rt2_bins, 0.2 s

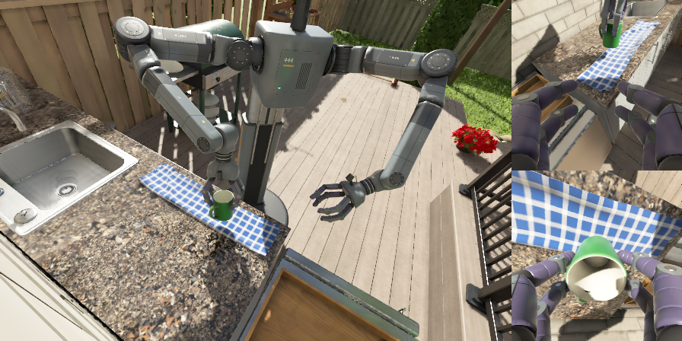R 452 -331 125, 30 0 -96, 41 90 12, 61, tips 23 -41 176, 22 40 175, -22 38 175, -22 -39 175. L 554 26 154, 0 -88 -47, -97 13 -23, 60, tips 22 40 176, 22 -39 176, -22 -40 176, -22 39 176. Camera 1010 -460 864, -66 28 -69, 26 96 14

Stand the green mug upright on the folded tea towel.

0 104 113 121 128 128 128 177 128 128 128 128 128 128 128 128 128 128 128 128 128 128 128 128 128 128 154 128 128 128 128 128 128 128 128 128 128 128 128
